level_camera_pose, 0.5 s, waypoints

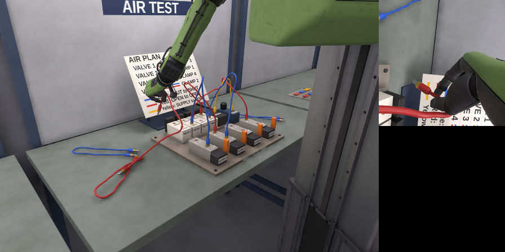R -114 313 1016, 23 66 72, -97 13 19, 0, tips 20 38 125, 22 58 127, 6 33 91, -11 42 110. Base. Camera 1361, 0 39 92, 100 0 0
R471578504523566572403513519000t500500500i500500500m500500500r500500500 B500500500

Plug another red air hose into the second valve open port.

R476580508523565572403513519000t499503499i500497499r500499500
